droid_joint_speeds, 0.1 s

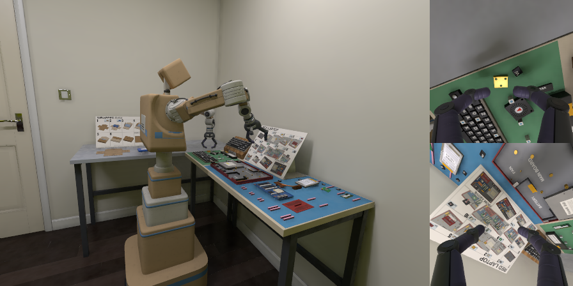R joints 126 61 -114 120 -59 -10 13, 490 -318 211, 62 16 -77, -59 74 -32, 59, tips 0 -38 146, 0 38 147. L joints 102 31 -117 82 -69 11 -58, 451 294 31, 0 0 -100, 94 -34 0, 36, tips 0 27 130, 0 -26 131. Torso joints 454. Base. Camera -249 -1222 400, 44 88 -19, 90 -44 4

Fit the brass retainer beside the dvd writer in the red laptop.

[0.00, 0.00, 0.00, 0.00, 0.00, 0.00, 0.00, 0.53, 0.000, 0.000, 0.000, 0.000, 0.000, 0.000, -0.08, -0.01, -0.02, -0.07, 0.06, -0.03, -0.04, 0.72, 0.000, 0.000, 0.000, 0.000, 0.000, 0.000, 0.000, 0.000, 0.000, 0.00]
